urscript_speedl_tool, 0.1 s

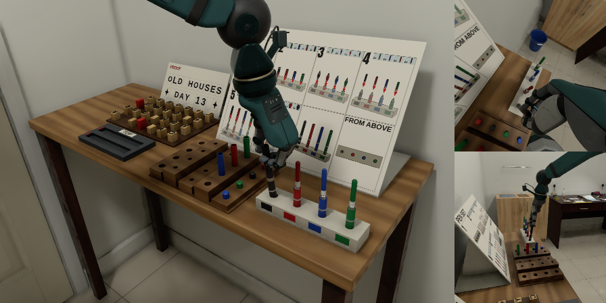R 45 331 586, -21 83 51, 55 53 -65, 5, tips 13 36 122, 25 58 125, 5 55 124. Camera 1257, -3 48 87, 100 7 0

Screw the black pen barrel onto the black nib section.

speedl(in_tool([0.037, 0.013, -0.014, 0.17, -0.25, 0.21]), a=5)
rq_move(255)
set_thumb([0.000, 0.000, 0.000])
set_index([0.000, 0.000, 0.000])
set_middle([0.000, 0.000, 0.000])
